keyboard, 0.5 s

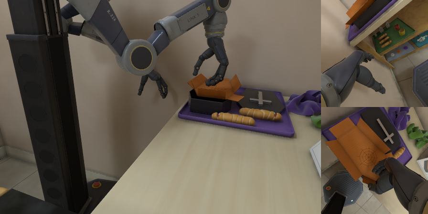R 147 194 756, -54 84 6, 83 55 -9, 37, tips 15 21 124, 21 73 125, 4 73 125, -12 74 122, -28 76 109. L -35 340 989, 0 100 0, -96 0 27, 96, tips 15 12 123, 21 -106 124, 4 -106 125, -13 -107 122, -28 -104 102. Base. Camera 1102, 1 38 93, 100 -2 0

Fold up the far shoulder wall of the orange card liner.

R> d47 r2 s18 e11 l1
